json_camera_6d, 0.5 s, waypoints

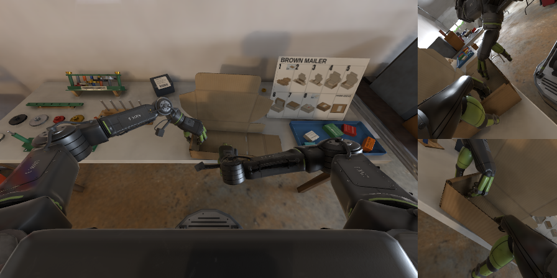R 59 100 640, 0 49 87, 4 -87 49, 96, tips 15 -12 123, 21 105 124, 5 107 125, -13 107 122, -28 103 103. L -54 11 666, 12 58 81, -98 -7 20, 26, tips 17 -12 126, 26 -54 121, 7 -52 114, -13 -48 110, -22 -45 100. Base. Head 0 55. Camera 1297, 0 -57 -82
{"right": {"position": [0.059, 0.100, 0.640], "rotation": [-0.999, -0.035, 0.018, 0.039, -0.869, 0.493], "gripper": 0.096, "thumb": [0.015, -0.012, 0.123], "index": [0.021, 0.105, 0.124], "middle": [0.005, 0.107, 0.125], "ring": [-0.013, 0.107, 0.122], "little": [-0.028, 0.103, 0.103]}, "left": {"position": [-0.054, 0.011, 0.666], "rotation": [-0.169, 0.811, -0.560, -0.978, -0.068, 0.196], "gripper": 0.026, "thumb": [0.017, -0.012, 0.126], "index": [0.026, -0.054, 0.121], "middle": [0.007, -0.052, 0.114], "ring": [-0.013, -0.048, 0.110], "little": [-0.022, -0.045, 0.100]}, "base": [0.000, 0.000, 0.000], "head": [0.001, 0.960]}

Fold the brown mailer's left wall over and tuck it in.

{"right": {"position": [0.061, 0.107, 0.645], "rotation": [-0.999, -0.040, 0.028, 0.048, -0.847, 0.529], "gripper": 0.088, "thumb": [0.015, -0.012, 0.123], "index": [0.021, 0.106, 0.124], "middle": [0.002, 0.093, 0.127], "ring": [-0.013, 0.107, 0.122], "little": [-0.028, 0.105, 0.102]}, "left": {"position": [-0.065, 0.015, 0.686], "rotation": [-0.106, 0.814, -0.571, -0.994, -0.076, 0.076], "gripper": 0.036, "thumb": [0.015, -0.021, 0.124], "index": [0.022, -0.073, 0.125], "middle": [0.006, -0.071, 0.125], "ring": [-0.010, -0.083, 0.122], "little": [-0.027, -0.074, 0.109]}, "base": [0.000, 0.000, 0.001], "head": [0.000, 0.959]}
